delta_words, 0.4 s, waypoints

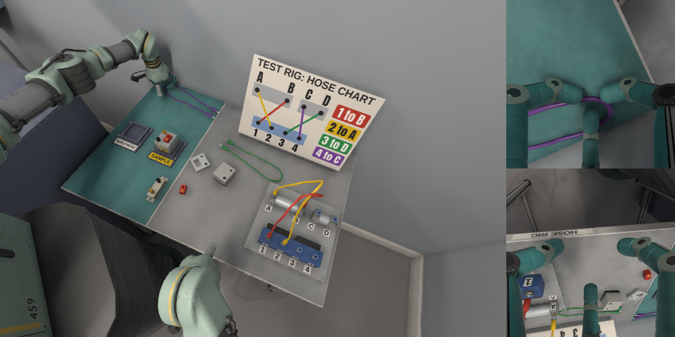R -74 635 44, -7 97 22, -59 -22 78, 65, tips 0 -40 146, 35 20 147, -36 21 147. L -323 765 775, 3 100 8, -89 -1 46, 22, tips 0 20 133, 16 -9 132, -17 -9 133. Base. Camera 765, 8 88 47, 100 -9 0

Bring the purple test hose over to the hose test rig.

R right 0 close 1t500500500i500500500m501500500 L right 0 close 15t500494500i495503500m508504500 B500500500
